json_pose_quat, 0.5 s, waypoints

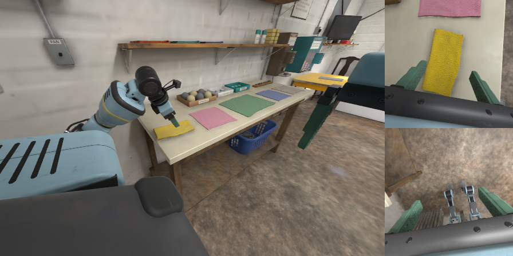R 430 41 1118, 0 0 -100, 0 -100 0, 110. L 410 545 971, 46 25 -85, -12 -93 -34, 86. Camera 191 73 1245, 48 69 -55, 82 -57 0
{"right": {"position": [0.430, 0.041, 1.118], "rotation": [0.000, -1.000, 0.000, 0.000], "gripper": 0.110}, "left": {"position": [0.410, 0.545, 0.971], "rotation": [0.154, -0.957, 0.096, -0.224], "gripper": 0.086}}

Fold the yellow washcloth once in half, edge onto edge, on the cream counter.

{"left": {"position": [0.384, 0.558, 1.025], "rotation": [0.054, -0.971, 0.075, -0.220], "gripper": 0.110}}
